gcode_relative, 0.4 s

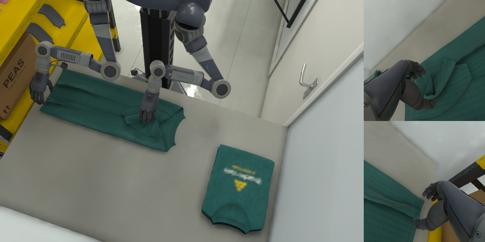R 455 -370 70, 14 0 -99, 99 0 14, 63, tips 15 8 124, 21 86 125, 4 86 125, -12 86 122, -27 89 109. L 375 115 79, 3 0 -100, -100 0 -3, 70, tips 15 -4 124, 21 -89 125, 4 -89 125, -12 -90 122, -28 -90 109. Base. Camera 948 387 1409, -40 -7 -91, -30 95 6

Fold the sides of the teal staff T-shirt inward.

T1 G91 G1 X-0.8 Y3.9 Z-2.4 A-0.1 B3.2 C0.0 S63.0
T2 G91 G1 X14.3 Y-3.0 Z-0.5 A-0.1 B2.3 C0.0 S71.9
T2 M100 (thumb) -0.1 1.0 0.0
T2 M100 (little) 0.0 -1.3 -0.8
